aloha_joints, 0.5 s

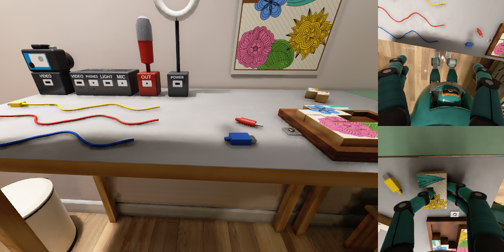R joints 76 114 -65 111 -77 68 23, 405 -483 804, 0 -1 -100, -100 8 0, 21, tips 0 -21 146, 12 18 147, -12 18 147. L joints 129 52 -57 115 -64 105 8, 369 49 1020, 0 0 -100, 0 -100 0, 126, tips 0 75 145, 12 -74 147, -12 -74 147. Torso joints 358. Base. Camera 183 -6 909, 89 -6 -45, -7 -100 0
[2.256, 0.907, -0.991, 2.010, -1.112, 1.836, 0.146, 1.00, 0.000, 0.075, 0.145, 0.012, -0.074, 0.147, -0.012, -0.074, 0.147, 1.330, 1.994, -1.138, 1.940, -1.342, 1.179, 0.410, 0.17, 0.000, -0.021, 0.146, 0.012, 0.018, 0.147, -0.012, 0.018, 0.147, 0.358, 0.000, 0.000, 0.000]

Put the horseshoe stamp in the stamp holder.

[2.256, 0.907, -0.991, 2.010, -1.112, 1.835, 0.146, 1.00, 0.000, 0.075, 0.145, 0.012, -0.074, 0.147, -0.012, -0.074, 0.147, 1.349, 2.012, -1.110, 1.938, -1.316, 1.224, 0.341, 0.04, 0.000, -0.004, 0.139, 0.012, 0.006, 0.142, -0.012, 0.005, 0.142, 0.358, 0.000, 0.000, 0.000]
